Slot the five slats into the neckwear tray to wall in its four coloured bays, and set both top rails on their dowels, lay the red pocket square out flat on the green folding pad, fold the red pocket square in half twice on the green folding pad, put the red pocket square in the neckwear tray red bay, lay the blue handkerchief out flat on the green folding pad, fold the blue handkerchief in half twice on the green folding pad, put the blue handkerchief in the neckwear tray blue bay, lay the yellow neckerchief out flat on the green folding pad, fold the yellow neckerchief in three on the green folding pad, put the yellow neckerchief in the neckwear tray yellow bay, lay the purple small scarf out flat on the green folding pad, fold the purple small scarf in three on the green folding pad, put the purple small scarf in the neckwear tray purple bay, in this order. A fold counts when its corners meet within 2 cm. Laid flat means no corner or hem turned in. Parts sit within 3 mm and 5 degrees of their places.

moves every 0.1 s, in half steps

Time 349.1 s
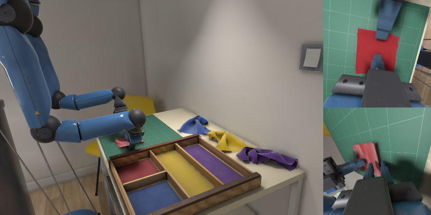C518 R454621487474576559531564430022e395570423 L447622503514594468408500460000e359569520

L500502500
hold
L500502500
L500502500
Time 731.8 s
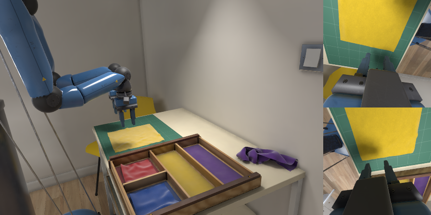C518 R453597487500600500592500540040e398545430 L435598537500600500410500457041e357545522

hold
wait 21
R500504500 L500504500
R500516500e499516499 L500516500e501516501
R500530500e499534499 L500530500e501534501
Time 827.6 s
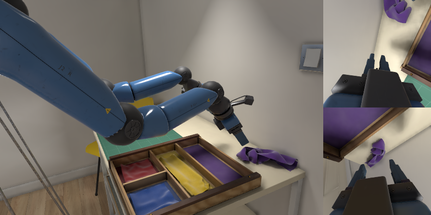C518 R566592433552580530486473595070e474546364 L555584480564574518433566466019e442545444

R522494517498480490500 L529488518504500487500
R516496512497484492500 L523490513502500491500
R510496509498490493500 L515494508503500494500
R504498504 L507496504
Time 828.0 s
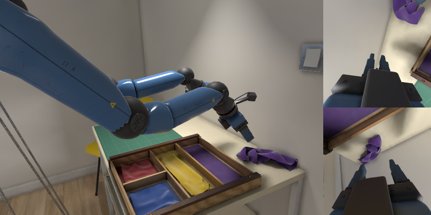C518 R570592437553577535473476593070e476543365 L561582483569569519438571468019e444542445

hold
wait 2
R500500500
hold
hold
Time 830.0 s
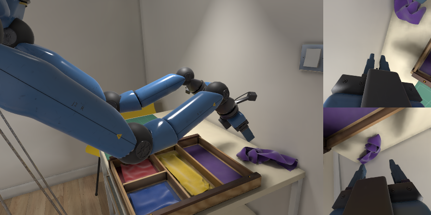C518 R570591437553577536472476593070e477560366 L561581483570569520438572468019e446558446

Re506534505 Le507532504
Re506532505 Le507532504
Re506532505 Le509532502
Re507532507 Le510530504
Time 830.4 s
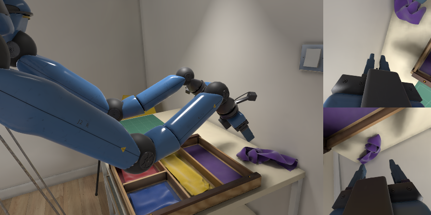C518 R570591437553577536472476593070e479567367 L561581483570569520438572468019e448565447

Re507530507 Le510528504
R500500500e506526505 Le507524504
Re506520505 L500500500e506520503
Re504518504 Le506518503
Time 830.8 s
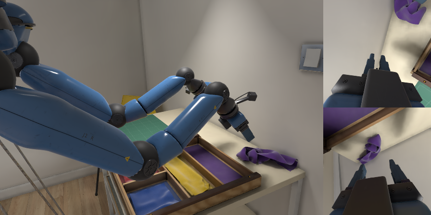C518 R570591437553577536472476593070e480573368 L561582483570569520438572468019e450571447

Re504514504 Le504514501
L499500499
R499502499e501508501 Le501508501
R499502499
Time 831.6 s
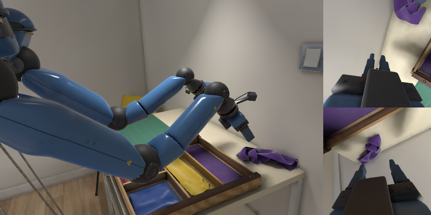C518 R570591437553577536472476593070e481576369 L561581483570569519438572468019e451573448

R504506498509510505500
R507510498513514506500
R510514498515518508470
R511514497516520509500 L500500500
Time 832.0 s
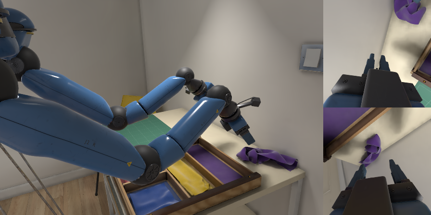C518 R572594436553576537486465593070e481576368 L561582483570569519438572468019e451573448

R511514497519522512500
R511516497519522512500
R511514497519522512500
R511514497519522512500
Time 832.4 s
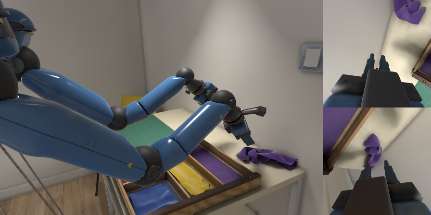C518 R575597435553575539505451587040e482576367 L561582483570569519438572468019e451573448

R511514497519524512500
R511514497517524510500
R510516498517522510500
R510516498519522512500
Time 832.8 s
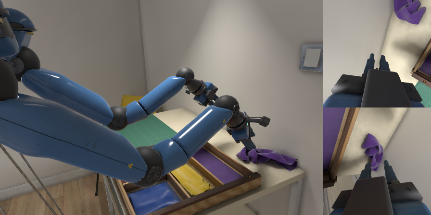C518 R577600435553574540522442579040e483576366 L561582483570569519438572468019e451573448

R511516497519522512500
R513514495519522512500
R511514497519522512500
R511514497517522510500
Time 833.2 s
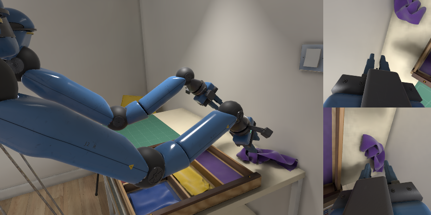C518 R580604434554573542542434562040e484576365 L561582483570569519438572468019e451573448

R511514497517522510500
R510512495516520509500
R508510497515518508500
R506508497510512507500
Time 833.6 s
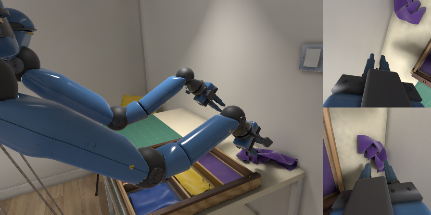C518 R582607434555572542554431548040e484576364 L561582483570569519438572468019e451573448

R504504498507508504500
hold
R500502500501502501500
hold
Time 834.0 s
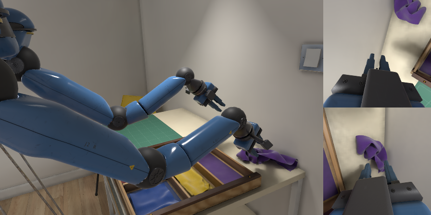C518 R583608433555572543558431543040e484576364 L561582483570569519438572468019e451573448

hold
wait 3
R501502501500500500489
R504506504
R507510507
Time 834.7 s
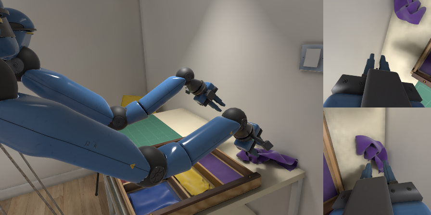C518 R583609434555572543558431543035e485575365 L561582483570569519438572468019e451573448

R510512509
R513514509
R513516509499498499500
R515516511
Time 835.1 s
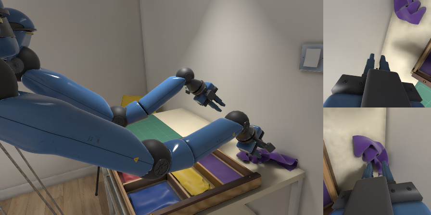C518 R586613436555572543557431544029e487572366 L561582483570569520438572468019e451573448

R513518512
R512518511
R512516511
R513512509
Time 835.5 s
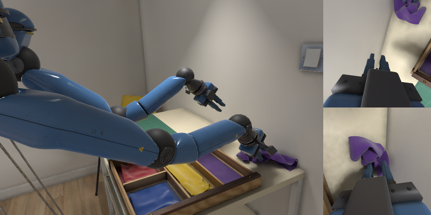C518 R589617439555572543557431544029e491566369 L561582483570569520438572468019e451573448

R509512508
R504510504
R503506503
hold
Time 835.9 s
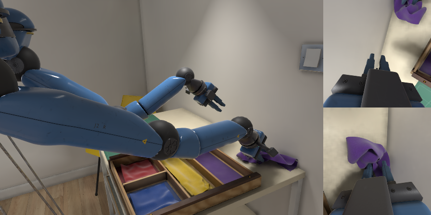C518 R591619440555572543557431544029e493561371 L561582483570569519438572468019e451573448

hold
R500498500
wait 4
R500500500500500500491
hold
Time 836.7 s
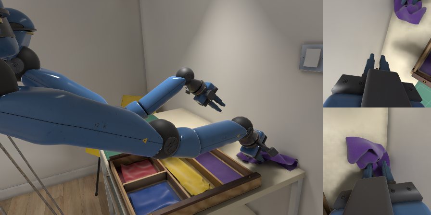C518 R591619440555572543557431544029e494561371 L561582483570569519438572468019e451573448

hold
R500500500
hold
hold
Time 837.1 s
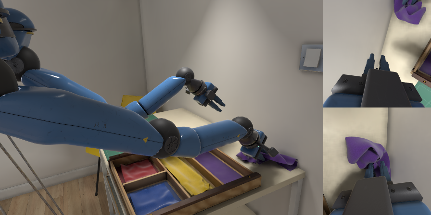C518 R591619440555572543557431544020e494560371 L561582483570569519438572468019e451573448

R500500500500500500490
hold
hold
hold
R500500500500500500495
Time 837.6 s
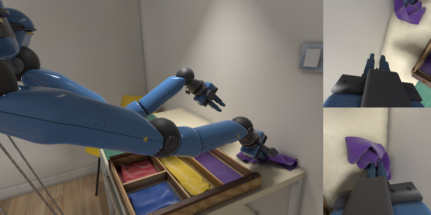C518 R591619440555572543557431544010e494560371 L561582483570569519438572468019e451573448

R500500500500500500495
hold
hold
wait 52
R499494499
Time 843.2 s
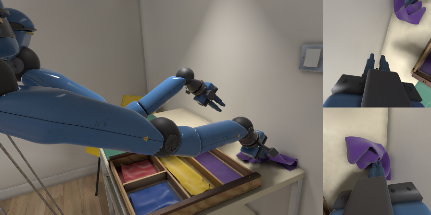C518 R591619440555572543557431544002e494560371 L561582483570569519438572468019e451573448

R499488499
R497484500
R497480500
R497476500
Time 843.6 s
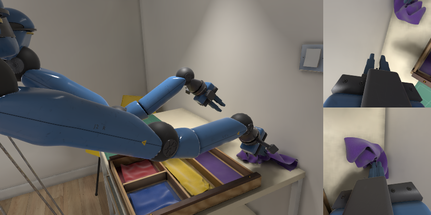C518 R591615440555572543557431544002e493562370 L561582483570569519438572468019e451573448

R497474500
R497474500
R497474500
R497474500
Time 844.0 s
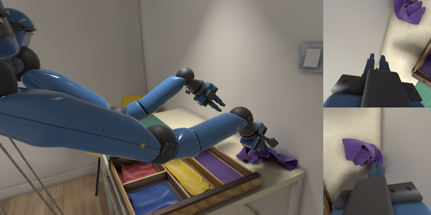C518 R590609440555572543557431544002e492564370 L561582483570569519438572468019e451573448

R497476500
R497478500
R497482500
R499486499
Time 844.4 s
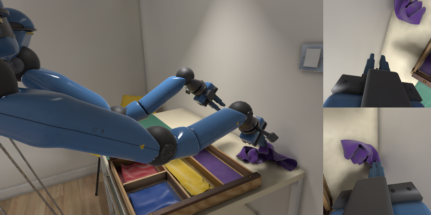C518 R590605440555572543557431544002e491564370 L561582483570569519438572468019e451573448

R499490499
hold
hold
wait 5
R500496500 L500496500
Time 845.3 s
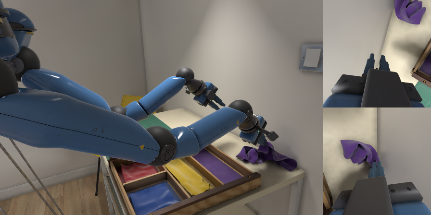C518 R589604440555572543557431544002e491565370 L561582483570569519438572468019e451573448

R500490500e500490500 L500490500e500492500
R500480500e500480500 L499482499e497482500
R499472499e500470500 L499472499e497472500
R499464499e500464500 L499464499e500464500
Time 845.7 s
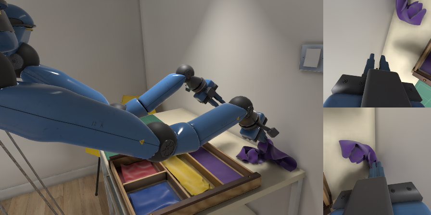C518 R590600440555572543557431544002e491561370 L561578483570569519438572468019e451569448

R499456499e500460500 L500456500e501460501
R499448499e500458500 L500448500e501456501
R499448501e500456500 L500448500e501454501
R499452501e501456501 L499452499e501456501
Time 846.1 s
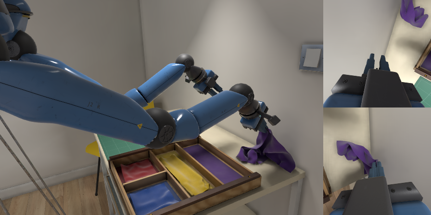C518 R589590440555572543557431544002e491552370 L561567483570569520438572468019e451559448

R500456500e500458500 L499456499e500458500
R500458500e500458500 L500458500e500460500
R500460500e500460500 L500460500e499460501
R499460499e500460500 L500460500e499460501
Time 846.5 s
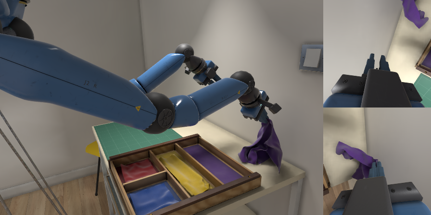C518 R589581440555572543557431544002e491542370 L561559483570569519438572468019e451550448

R499458499e500458500 L500458500e499460501
R500458500e500458500 L499458499e499460501
R500460500e501458501 L499460499e499462501
R500460500e500460500 L500460500e499460501
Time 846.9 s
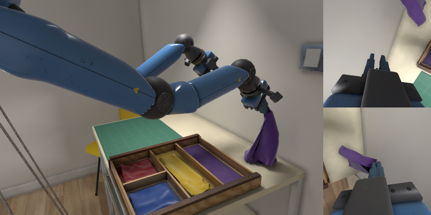C518 R589571440555572543557431544002e491533370 L561549483570569519438572468019e451541448

R500460500e500460500 L500460500e499460501
R499458499e500460500 L500458500e499460501
R499456499e500458500 L497458500e499460501
R499458499e500458500 L497458500e499460501
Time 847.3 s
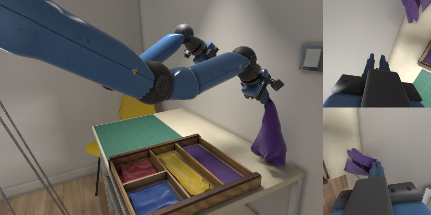C518 R590563440555572543557431544002e491524370 L561541483570569519438572468019e451532448

R500458500e501458501 L500456500e500458500
R500458500e501458501 L500458500e500460500
R500458500e500458500 L500460500e500460500
R499458499e500458500 L500458500e500460500
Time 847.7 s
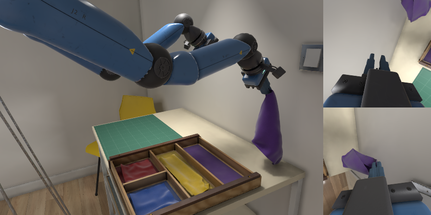C518 R590553440555572543557431544002e491515370 L561531483570569519438572468019e451523448

R497460500e500458500 L499458499e500460500
R499460501e500458500 L499460499e499460499
R500462500e500458500 L499464499e497462500
R500468500e500460500 L500470500e497464500
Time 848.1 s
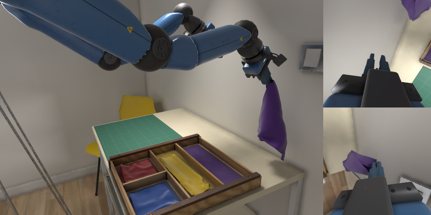C518 R590544440555572543557431544002e491506370 L561522483570569520438572468019e451514448

R499480499e500472500 L500480500e497474500
R499490499 L500490500
hold
hold
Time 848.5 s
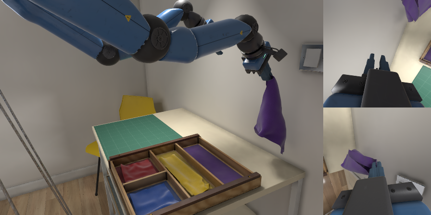C518 R589542440555572543557431544002e491502370 L561520483570569519438572468019e451511448

hold
hold
hold
hold
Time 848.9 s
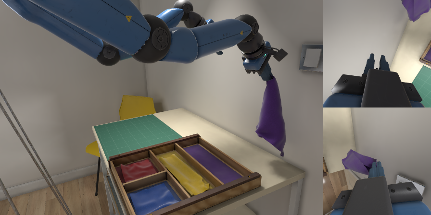C518 R589542440555572543557431544002e491502370 L561519483570569519438572468019e451511448

hold
hold
hold
hold
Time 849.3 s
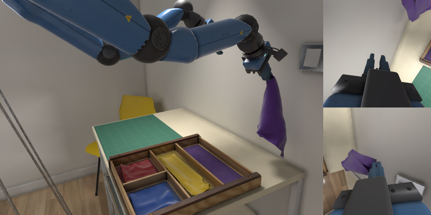C518 R589542440555572543557431544002e491502370 L561519483570569519438572468019e451511448

hold
hold
hold
hold
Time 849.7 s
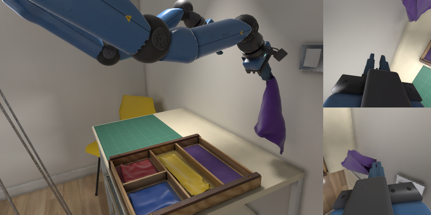C518 R589542440555572543557431544002e491502370 L561519483570569519438572468019e451511448

hold
hold
hold
hold
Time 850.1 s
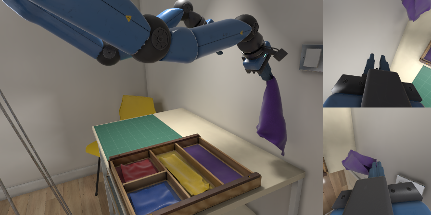C518 R589542440555572543557431544002e491502370 L561519483570569519438572468019e451511448

hold
hold
hold
hold
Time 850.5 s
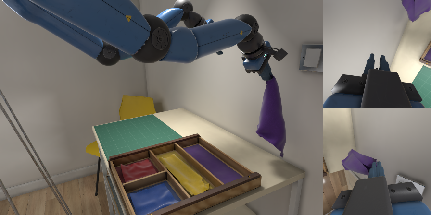C518 R589542440555572543557431544002e491502370 L561519483570569519438572468019e451511448

hold
hold
hold
hold
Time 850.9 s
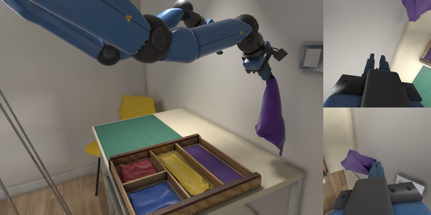C518 R589542440555572543557431544002e491502370 L561519483570569519438572468019e451511448

hold
hold
B500501500
B500506500
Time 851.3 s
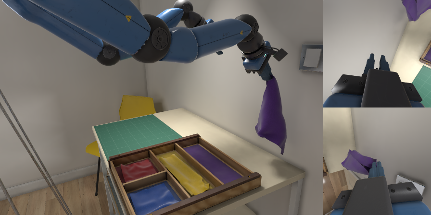C518 R589542440555572543557431544002e491502370 L561519483570569520438572468019e451511448

B500514500
B501523500
B501531500
B501539500
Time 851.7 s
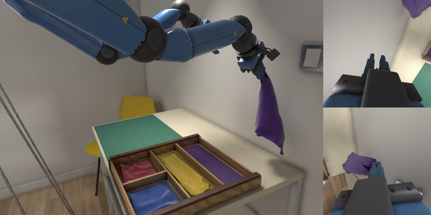C518 R586542447555572543557430544002e488502378 L558519490570569520438572469019e447511456

B501545501
B501550501
B501554500
L499498499 B502558500
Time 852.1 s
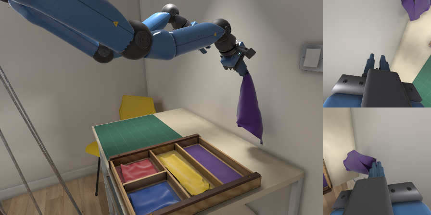C518 R577542469555572543557431544002e479502399 L549519512570569520438572468019e438511477

B502561500
B501563500
B501563500
B502562501
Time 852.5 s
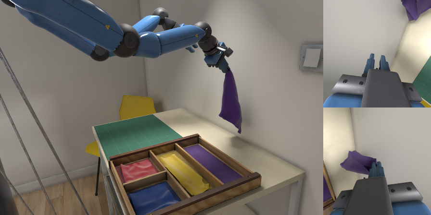C518 R568542491555572543557431544002e469502424 L540519534570569520438572468019e428511502

B502560501
B501556500
B501552500
B501547500
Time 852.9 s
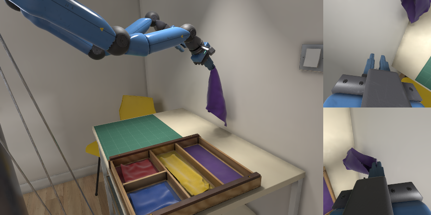C518 R557542518555572543557431545002e459502447 L528519561570569520438572468019e418511525

B501541500
B501534501
B501526501
B500518500
